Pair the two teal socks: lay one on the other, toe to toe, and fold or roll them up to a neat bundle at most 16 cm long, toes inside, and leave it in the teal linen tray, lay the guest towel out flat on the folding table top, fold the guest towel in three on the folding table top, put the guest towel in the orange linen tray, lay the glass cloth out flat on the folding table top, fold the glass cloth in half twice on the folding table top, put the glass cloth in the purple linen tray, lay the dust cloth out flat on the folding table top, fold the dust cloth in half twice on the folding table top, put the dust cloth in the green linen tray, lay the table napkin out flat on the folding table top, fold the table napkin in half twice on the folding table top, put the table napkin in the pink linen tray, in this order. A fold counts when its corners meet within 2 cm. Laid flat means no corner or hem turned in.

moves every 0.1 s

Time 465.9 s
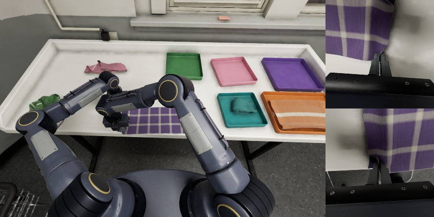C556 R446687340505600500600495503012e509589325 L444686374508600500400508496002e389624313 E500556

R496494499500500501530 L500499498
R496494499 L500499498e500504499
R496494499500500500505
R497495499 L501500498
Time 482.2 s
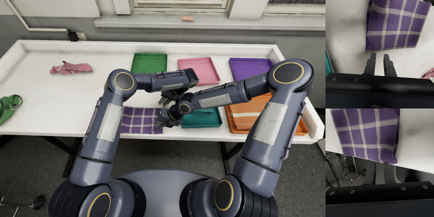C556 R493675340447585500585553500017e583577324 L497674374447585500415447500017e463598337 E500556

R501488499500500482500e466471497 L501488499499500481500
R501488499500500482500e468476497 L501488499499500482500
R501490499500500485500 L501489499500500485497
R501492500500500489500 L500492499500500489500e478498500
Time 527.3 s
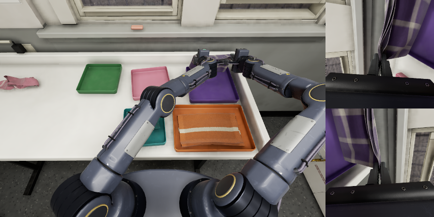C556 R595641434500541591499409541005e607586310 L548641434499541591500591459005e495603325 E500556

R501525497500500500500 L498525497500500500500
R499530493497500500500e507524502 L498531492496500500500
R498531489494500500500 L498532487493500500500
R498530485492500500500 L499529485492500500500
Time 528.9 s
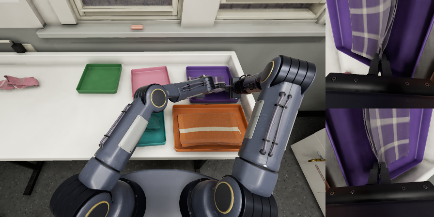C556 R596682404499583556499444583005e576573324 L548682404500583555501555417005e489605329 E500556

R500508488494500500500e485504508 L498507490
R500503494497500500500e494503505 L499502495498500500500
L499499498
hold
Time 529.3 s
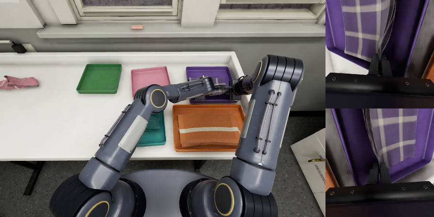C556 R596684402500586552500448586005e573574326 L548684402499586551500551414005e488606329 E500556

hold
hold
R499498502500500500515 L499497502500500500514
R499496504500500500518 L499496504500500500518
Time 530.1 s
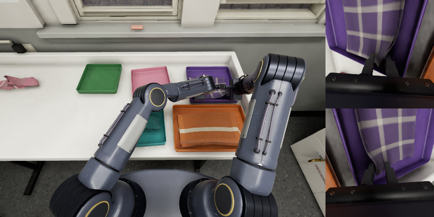C556 R596682400499586552500448586024e573572325 L548682401499586552500552414024e488604329 E500556

R499494485 L499495484
R499494486 L499494486
R499493487 L500492487
R500492488500500500505 L499491488
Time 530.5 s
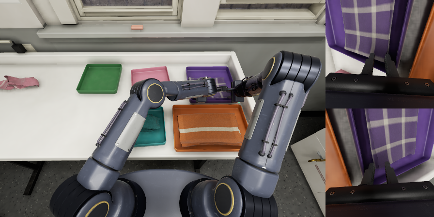C556 R596680396500586552500448586024e575568321 L548680396499586552500552414024e486599329 E500556

R499491489 L499490488500500500505
R499490490 L498491490
R498491492 L499492492
R499492494500500499497 L499493494
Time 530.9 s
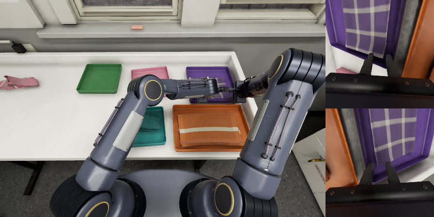C556 R596676392500586552500448586029e576564318 L548676392499586552500552414029e485594329 E500556

R499489495 L499489495499500500497
R499483495500500500500 L499482496
R499476495 L499476496e494490499
R499474495 L499474495500500500507e494489499
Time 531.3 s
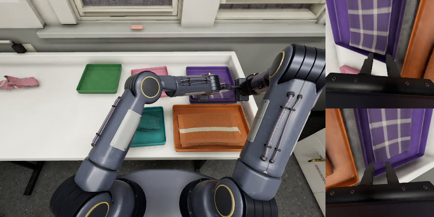C556 R596671390500586552500448586026e573560315 L548670391499586551500551414029e484590328 E500556

R499475496 L498475496
R499479497 L499478496
R499487498 L500487497
R499495498
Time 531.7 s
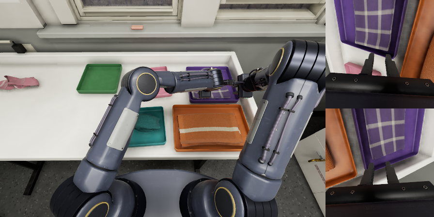C556 R596662390500586552500448586026e569555312 L548662390499586551500551414026e482585327 E500556

hold
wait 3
B500501500
B500504500
B499510500
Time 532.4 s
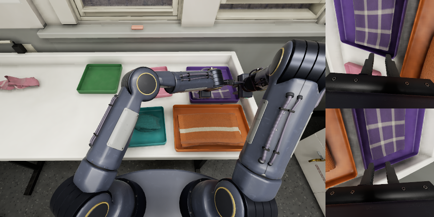C556 R596662389500586552500448586026e568555312 L548662390499586551500551414026e482585327 E500556

B499515500
B498521500
B498526501
B498531501
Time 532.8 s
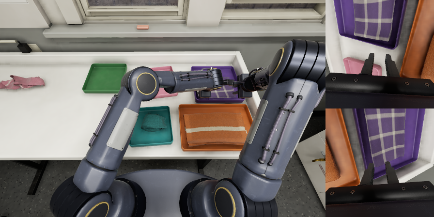C556 R596662389500586552499448586026e570555312 L548662390499586551500551414026e483585327 E500556

B498536500
B497540500
B496545501
B496549501
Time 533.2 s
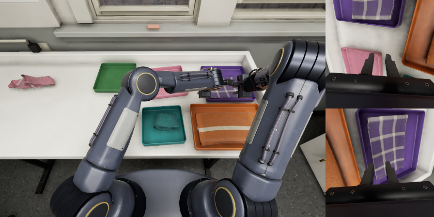C556 R596662389500586552499448586026e571555312 L548662390499586551500551414026e484585327 E500556

B496555501
B496557501
B495561501
B495565501
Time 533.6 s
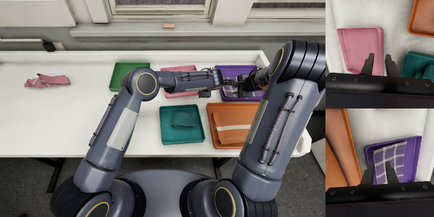C556 R596662389500586552499448586026e568555312 L548662390499586551500551414026e481585327 E500556

B495566501
B495569501
B495573501
B495575501
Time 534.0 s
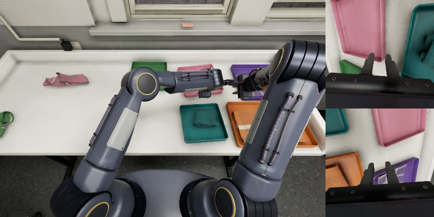C556 R596662389500586552500448586026e568555312 L548662390499586551500551414026e481585327 E500556

B494575501
B494578501
B494577501
B494578501
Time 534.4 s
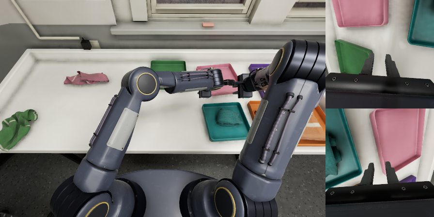C556 R596662389500586552499448586026e573555312 L548662390499586551500551414026e486585328 E500556

B494578501
B494579501
B494577501
B494576501
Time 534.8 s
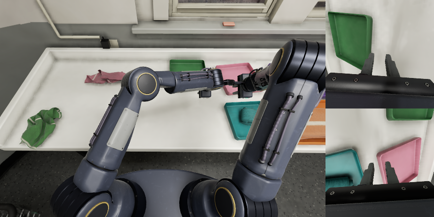C556 R596662389500586552499448586026e573555312 L548662390499586551500551414026e486585328 E500556

B495575501
B495574501
B494572501
B494569501
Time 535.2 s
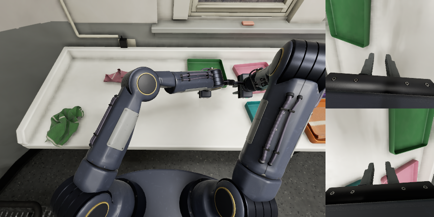C556 R596662389500586552499448586026e573555312 L549662390499586551500551414026e486585327 E500556

B495566501
B496564501
B496559501
B496556501
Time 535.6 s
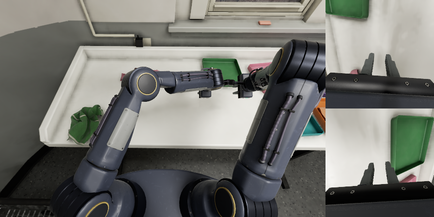C556 R596662389500586552499448586026e572555312 L549662390499586551500551414026e486585327 E500556

B496552501
B496547501
B496543501
B497539501
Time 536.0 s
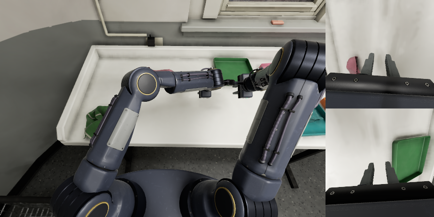C556 R596662389500586552499448586026e569555312 L548662390499586551500551414026e482585327 E500556

B498534500
B498530500
B498524500
B498518500
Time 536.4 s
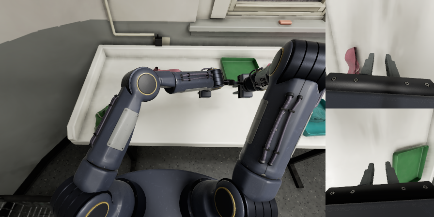C556 R596662389500586552499448586026e570555312 L549662390499586551500551414026e484585327 E500556

B499513500
B500508501
hold
hold
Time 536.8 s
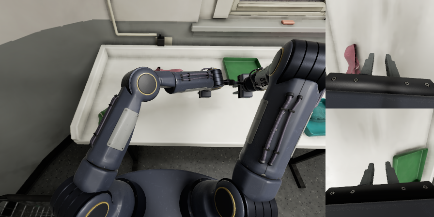C556 R596662389500586552499448586026e569555312 L549662390499586551500551414026e483585327 E500556

hold
hold
hold
R493494496 L488493495
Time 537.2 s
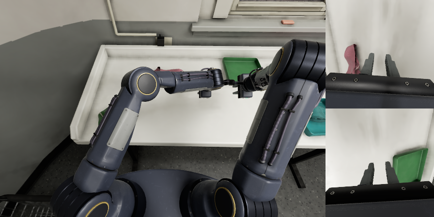C556 R596662389500586552499448586026e569555312 L548662390499586551500551414026e482585327 E500556

R488490492499500500504 L476489491499500500504
R480487487498500500500 L461487487498500500500
R474488485498501500500 L453489484498501500500
R472488484498501500500 L449488482498501500500
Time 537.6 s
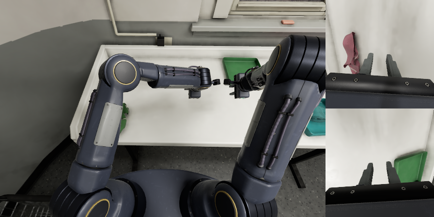C556 R588658384500587550500450587030e563550308 L532657384500587549499549413030e470575327 E500556

R471488484498501500500 L449488481497500499500e453474495
R471490483497500500500 L449489481497500500500e454478492
R470491484497500500500 L450491481497500500500e457479489
R468492483497501500500 L450492480e458479485
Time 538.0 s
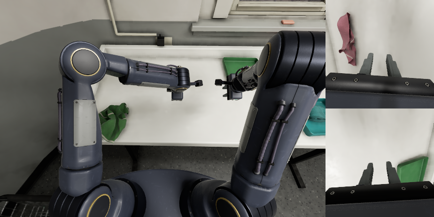C556 R576654378500589546501454589030e554545303 L512653376500589546500546411030e451564323 E500556

R466492483498501500500 L450493479498501500500
R465494483498500500500 L450494479497501500500
R465495483498500500500 L451495479
R465497483497500500500 L451497479498500500500
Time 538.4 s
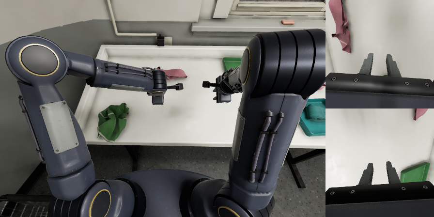C556 R562651371501590544501456590030e543541297 L492651368501590544499544410030e435556314 E500556

R465497483497501501500 L451499479498501500504
R464498483497500502500 L451499479498500500500
R462499483497499504500e483497487 L451500478e470488470
R461500482497499505500e487497487 L451501477e472489468
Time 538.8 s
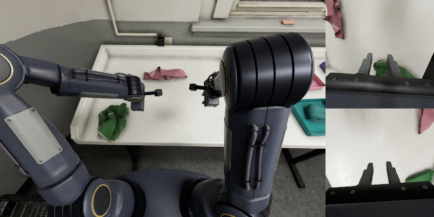C556 R549651365498591540502460591030e533540291 L474651361501591542499542409034e422549302 E500556

R461500482496499505500e486498487 L453503478
R459500481496499505500e483499487 L453503477
R457501481496499505500 L453504476
R456502481497499505500 L454506475
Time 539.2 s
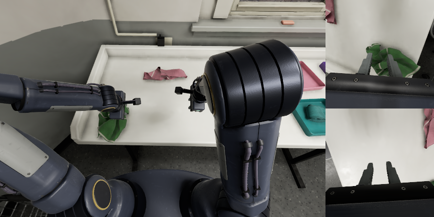C556 R532651358491593535504465594030e526539285 L454653351501591542499542409034e414545287 E500556

R455502482497498505500 L453508475
R454503482497498505500 L453509475
R454503482496499505500 L454509475
R453504481496499505500 L455510475
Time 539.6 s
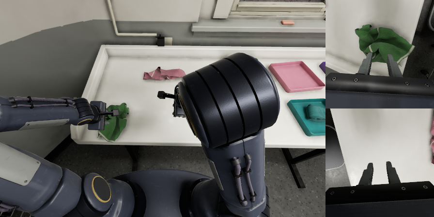C556 R510653350484594530505471595030e518540280 L433657340501591542499542409034e411541274 E500556

R453504482497499505500e485504490 L455511475
R461504485498499504500 L464510479
R473503490498499503500 L475507485
R487501495 L488503492
